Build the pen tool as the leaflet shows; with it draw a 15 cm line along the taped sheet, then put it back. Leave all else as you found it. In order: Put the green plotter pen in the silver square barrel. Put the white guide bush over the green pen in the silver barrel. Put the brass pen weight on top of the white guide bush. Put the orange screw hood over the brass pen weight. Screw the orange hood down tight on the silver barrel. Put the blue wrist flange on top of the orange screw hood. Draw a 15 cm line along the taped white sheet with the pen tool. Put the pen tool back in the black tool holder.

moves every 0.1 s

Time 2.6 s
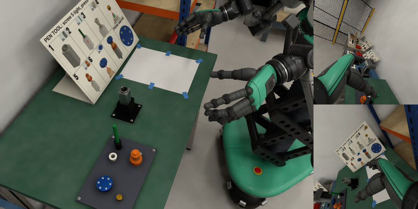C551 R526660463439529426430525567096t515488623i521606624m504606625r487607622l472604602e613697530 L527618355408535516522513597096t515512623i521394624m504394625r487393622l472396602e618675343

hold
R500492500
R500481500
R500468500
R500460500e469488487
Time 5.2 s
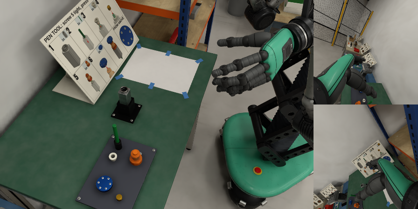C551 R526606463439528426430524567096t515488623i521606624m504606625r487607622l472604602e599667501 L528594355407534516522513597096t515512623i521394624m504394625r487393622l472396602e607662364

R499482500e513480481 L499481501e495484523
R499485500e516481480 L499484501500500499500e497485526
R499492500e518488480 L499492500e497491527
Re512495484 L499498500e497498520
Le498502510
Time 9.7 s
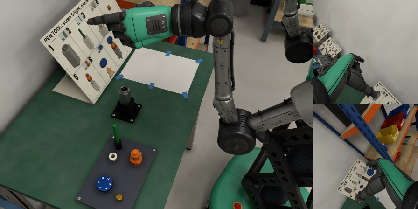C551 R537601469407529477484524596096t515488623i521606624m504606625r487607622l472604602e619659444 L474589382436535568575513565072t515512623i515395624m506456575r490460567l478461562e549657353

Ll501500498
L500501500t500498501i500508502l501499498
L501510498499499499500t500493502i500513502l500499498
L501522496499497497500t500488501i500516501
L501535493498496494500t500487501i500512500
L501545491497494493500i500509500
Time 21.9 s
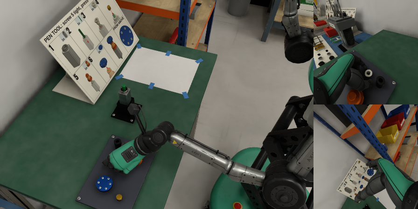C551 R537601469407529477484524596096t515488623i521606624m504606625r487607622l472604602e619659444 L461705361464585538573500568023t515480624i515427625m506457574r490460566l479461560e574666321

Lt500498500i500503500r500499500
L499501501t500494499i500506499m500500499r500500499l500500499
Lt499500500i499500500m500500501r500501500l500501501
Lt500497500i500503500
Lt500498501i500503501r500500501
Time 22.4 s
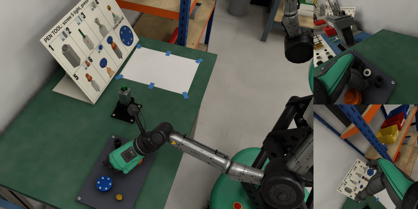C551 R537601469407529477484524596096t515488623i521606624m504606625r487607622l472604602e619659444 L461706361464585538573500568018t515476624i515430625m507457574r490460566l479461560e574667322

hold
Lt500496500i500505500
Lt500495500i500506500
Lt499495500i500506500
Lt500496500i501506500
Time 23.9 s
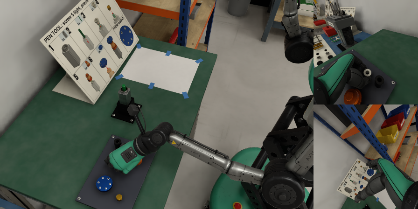C551 R537601469407529477484524596096t515488623i521606624m504606625r487607622l472604602e619659444 L461706361464585538573500568007t515470624i516439626m507456568r490460561l479460555e574667322

L500478500e496496494
L501464504e493495494
L501455511e490496498
L503453525501500501500i500506498m500499499r500499499l500499499e488499509
L505457539502500501500t500493498i500507498m500499498e486501518
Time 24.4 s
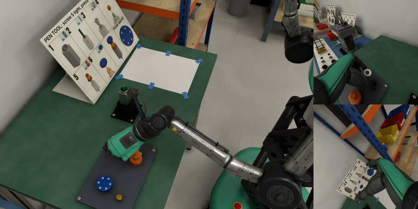C551 R537601469407529477484524596096t515488623i521606624m504606625r487607622l472604602e619659444 L462689366464585538573500568007t516470624i516440625m507456568r490459560l479460554e570665321

L507463550503499502500t501492498i501508498m500499498r499499498l500499498e486503527
L508470556503499503500t500493498i501506498e486503532
L508473558503499503500t500495499i501505499
L508475557503499503500m500501500l500501501
L508480555503499502500m500501501r500500501
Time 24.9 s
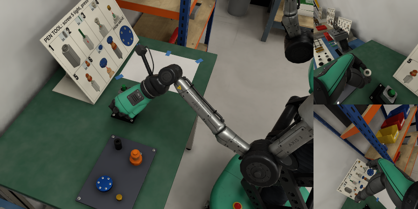C551 R537601469407529477484524596096t515488623i521606624m504606625r487607622l472604602e619659444 L465673393459581542571500570008t516470624i516439626m507455566r490458558l478459553e563666338

L508488551502500502500
L506496541
L504502529e496497517
L502502516
hold
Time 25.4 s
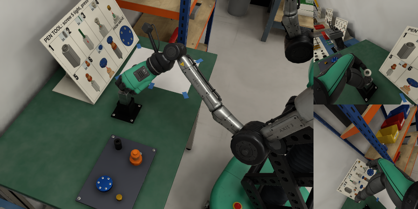C551 R537601469407529477484524596096t515488623i521606624m504606625r487607622l472604602e619659444 L468671411457580543571500570007t515470624i516439626m507456567r490458559l478460554e561665350

hold
hold
hold
L500502500
L500504499
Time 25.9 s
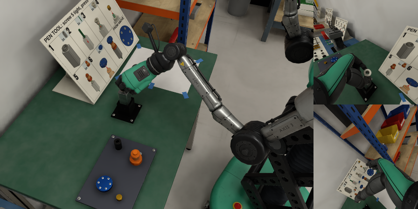C551 R537601469407529477484524596096t515488623i521606624m504606625r487607622l472604602e619659444 L468671411458580543571500570007t515470624i516439626m507456567r490458559l478460554e561665350

L501506499
L501505499
L500506500
L500506500
L500506500
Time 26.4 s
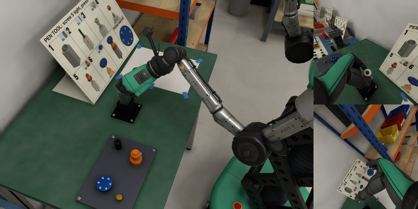C551 R537601469407529477484524596096t515488623i521606624m504606625r487607622l472604602e619659444 L468674411458580543571500570007t515470624i516439626m507456567r490458559l478460554e562666349

L501506500
L500506500
L500506500
L500506500t501495499
L501505500t501498499i500502499
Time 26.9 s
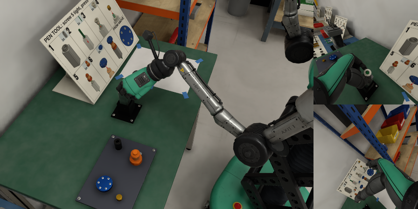C551 R537601469407529477484524596096t515488623i521606624m504606625r487607622l472604602e619659444 L468677411458580543571500570007t516470624i516439626m507456567r490458559l478460554e563666349

L501503500t500501500i500499500
L500502500
L500503500
Lt500501500i500499500
L500500500t500503500i500497500
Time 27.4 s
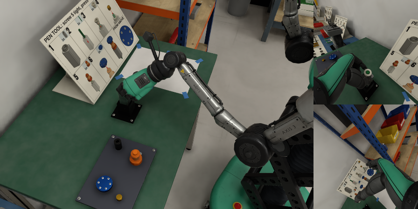C551 R537601469407529477484524596096t515488623i521606624m504606625r487607622l472604602e619659444 L468678411457579543571500570010t516471624i516438626m507456567r490458559l478460554e563667349

Lt499509500i499489500m500500502r500500502l500500502
Lt499512500i499486499m500501504r500501504l501501504
Lt499506500i499491499m500502504r500501505
Lt499500500i500498500m499500505r500501503l501501503
Lt500497500r500500502
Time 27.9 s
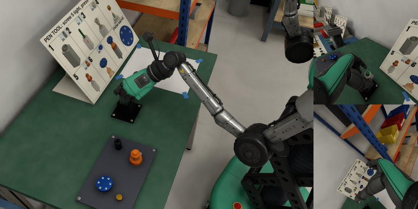C551 R537601469407529477484524596096t515488623i521606624m504606625r487607622l472604602e619659444 L468678411458580543571500570024t515480624i515426625m506457572r490460564l479461558e563666349

L502496498t500499500r500500502l500500502
L506488490l500500501
L510483479500499500500m500500501
L512487464500497500500
L512496452500494501500
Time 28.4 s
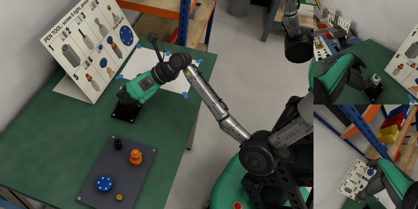C551 R537601469407529477484524596096t515488623i521606624m504606625r487607622l472604602e619659444 L471673403457579543570500571023t515480624i515427626m506457574r490459566l479461560e566668344

L510506444500490501500
L508512442501487501500e523504469
L507516442501486501500e524502471
L507516442500486501500e525501474
L508516442500486500500e525501478
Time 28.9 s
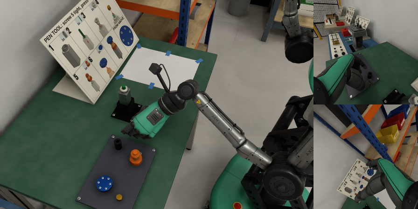C551 R537601469407529477484524596096t515488623i521606624m504606625r487607622l472604602e619659444 L475679374447578534554500584023t515480624i515427626m506457574r490459566l479461560e578670329

L508516442500485501500e524500481
L507517442500485501500e524499483
L507516442500485501500e523498485
L507516442500485501500e521498487
L505518444500486501500e518498489
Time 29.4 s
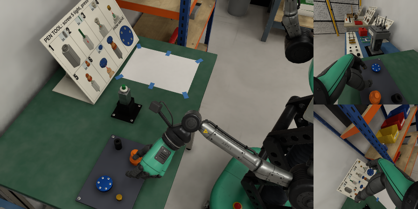C551 R537601469407529477484524596096t515488623i521606624m504606625r487607622l472604602e619659444 L479688341439577519529500596023t515480624i515427626m506457574r490459566l479461560e590669320

L500522450500490500500e513497491
L494525460500494500500e505497494
L488525477500497500500e497499498
L487521491
L491512499
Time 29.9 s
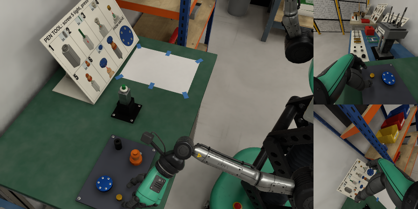C551 R537601469407529477484524596096t515488623i521606624m504606625r487607622l472604602e619659444 L475699327437577514522500598023t515480624i515427626m506457574r490459566l479461560e592668318

hold
hold
hold
L496505500t500499500i499501500
L492510501i500501500
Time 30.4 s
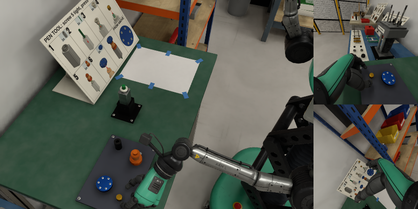C551 R537601469407529477484524596096t515488623i521606624m504606625r487607622l472604602e619659444 L473701327437577514522500598023t515479624i515427626m506457574r490459566l479461560e591668318

L490513502t500494499i500506499m500500499r500500499l500500499
L491512502t500498500i500503500m500499500r500501500l501500500
L492510502t500499500i500502500
L494507501t501495499i501505499m500500499r500500499l500500499
L497504501t500501500i500501500m500500501r500499500l500500501
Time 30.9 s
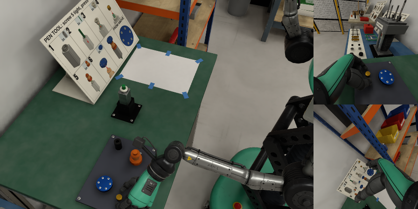C551 R537601469407529477484524596096t515488623i521606624m504606625r487607622l472604602e619659444 L469706328437577514522500598015t515474624i516432625m506457573r490460565l479461559e587669321

Lt500497499i500504499m500500499l500499500
L500500500t500501501i499499501m500500501r500500501l500500501
Lt500498500i500502500l500500499
Lt500500501i500500501l501500500
Lt500496500i500505500
Lt500496500
Lt500495500i500506500
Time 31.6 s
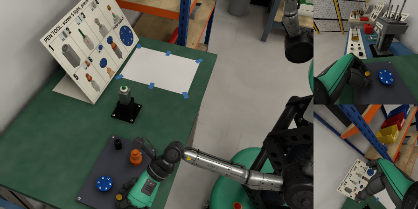C551 R537601469407529477484524596096t515488623i521606624m504606625r487607622l472604602e619659444 L469706328437577514522500598011t515471624i515436626m506457574r490460566l479461559e586669321

Lt500496500i500506500
Lt500496500i501506500
Lt499500500i500502499
Lt500495499i501506498m500500499r500500499
Lt501491497i501509497m500500497r500500497l500500498
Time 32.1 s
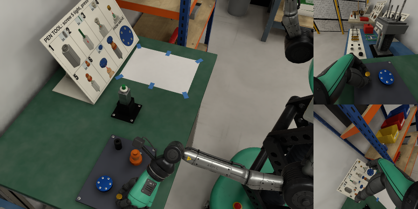C551 R537601469407529477484524596096t515488623i521606624m504606625r487607622l472604602e619659444 L469706328437577514522500598007t515470625i516440625m506457574r490460566l479461559e586669321

Lt502488496i502511496
Lt501488496m500500497r500500497l500500497
Li502511497m500500497r500500497
Lm500500497r500500497l501499498
Lt501489497m500500497r500500497l501499498
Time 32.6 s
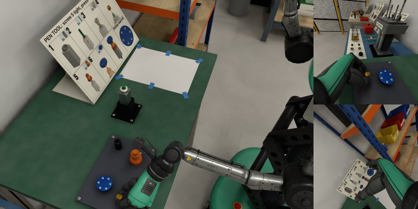C551 R537601469407529477484524596096t515488623i521606624m504606625r487607622l472604602e619659444 L469706328437577514522500598005t515468624i516440626m506456569r490460561l479460556e586669321

hold
L500495500i501512496m500500497r500499497l500500498
L500487500
L500476503t502489497m500500497r500499497l500500498e497498496
L500467510e494498498
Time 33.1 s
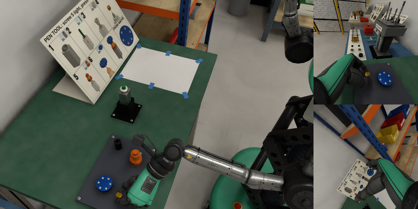C551 R537601469407529477484524596096t515488623i521606624m504606625r487607622l472604602e619659444 L469703328437577514522500598005t515468624i516441626m506456566r490459558l479460553e586669320

L500465523500502500500e492499502
L499469538500507500500m500499498r499499499l500499499e491501506
L499474548500511500500e490501508
L499478553500513500500e488501509
L498480554500514500500e487500510
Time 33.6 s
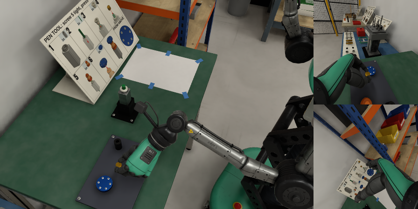C551 R537601469407529477484524596096t515488623i521606624m504606625r487607622l472604602e619659444 L469687348440577522534500594006t516468624i516441626m506455563r490458556l478459551e581669323

L499481554501514500500e485500511
L499480554501514500500
L499480554500514500500
L498480554500514500500
L499481554501514500500
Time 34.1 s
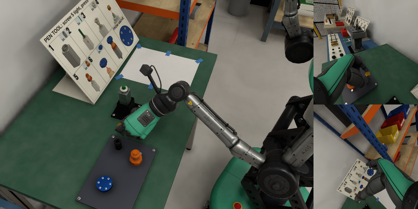C551 R537601469407529477484524596096t515488623i521606624m504606625r487607622l472604602e619659444 L469677375447577535555500583006t516468624i516441626m506455563r490458556l478459551e573669331

L499481554501514500500e481496518
L499481553500514500500e479495519
L499484551500511500500e481495522
L499491548501507500500
L500497541
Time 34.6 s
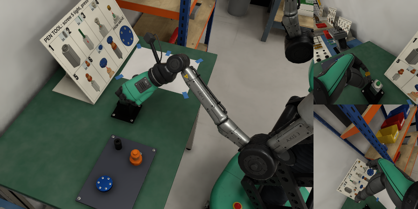C551 R537601469407529477484524596096t515488623i521606624m504606625r487607622l472604602e619659444 L468669402455577545570499571006t516468624i516441626m506455563r490458556l478459551e564667342

L500502531
L501503519
L500502509
hold
hold
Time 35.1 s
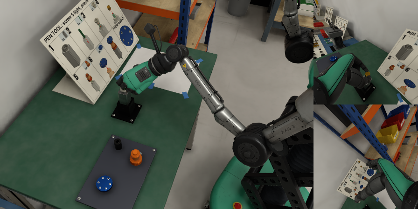C551 R537601469407529477484524596096t515488623i521606624m504606625r487607622l472604602e619659444 L468670411455576546571499571006t516468624i516441626m506455563r490458556l478459551e562666349

hold
L500500499
L500502499499501501500
L500504498
L500506498
L500506499
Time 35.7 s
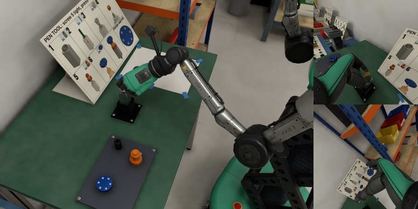C551 R537601469407529477484524596096t515488623i521606624m504606625r487607622l472604602e619659444 L468672411455576546572500570006t516468624i516441626m506455563r490458556l478459551e563666348

L501506500
L501505500
hold
L500501500t500489497r500499499
hold
